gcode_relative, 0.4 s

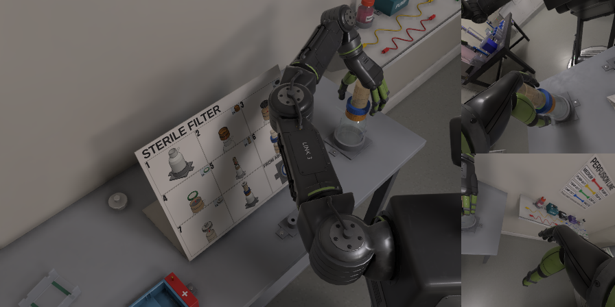R 520 -246 1111, 0 1 -100, 97 25 0, 96, tips 15 -12 123, 21 106 124, 4 106 125, -13 107 122, -28 104 102. L 533 54 953, 0 0 -100, 64 77 0, 75, tips 15 -2 124, 21 -92 125, 4 -92 125, -13 -92 122, -27 -93 108. Base. Camera -332 417 1792, 64 -2 -76, -4 -100 0

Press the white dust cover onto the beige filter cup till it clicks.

T2 G91 G1 X-0.2 Y0.3 Z59.9 A0.0 B0.0 C0.7 S74.9
